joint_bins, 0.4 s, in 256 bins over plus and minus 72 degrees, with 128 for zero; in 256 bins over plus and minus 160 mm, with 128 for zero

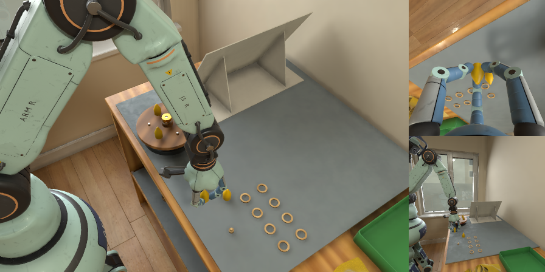R joints 11 30 128 0 17 -45, 369 -80 88, 0 -1 -100, 84 54 0, 17, tips 0 -15 145, 15 9 145, -15 9 146. Torso joints 321. Base. Camera 144 -459 844, 33 56 -76, 85 -52 -1

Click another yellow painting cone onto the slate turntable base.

104 127 124 124 134 178 4 128 128 128 128 128 128 128 128 128 128 128 128 128
